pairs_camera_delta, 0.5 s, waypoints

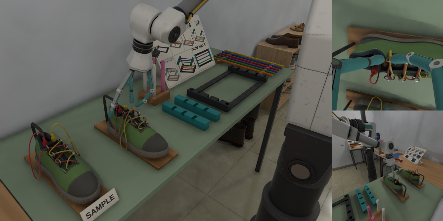R -114 -26 912, -21 78 60, 40 62 -67, 75, tips 0 -13 199, 11 6 199, -93 53 196. Camera 1419, 1 -84 -54

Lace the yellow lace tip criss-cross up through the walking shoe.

position x=+3 y=+1 z=+7 rotation rx=-0.5 ry=+0.1 rz=+0.1 thumb thumb_x=+0 thumb_y=+0 thumb_z=+0 index index_x=+0 index_y=+0 index_z=+0 middle middle_x=+1 middle_y=+0 middle_z=+0
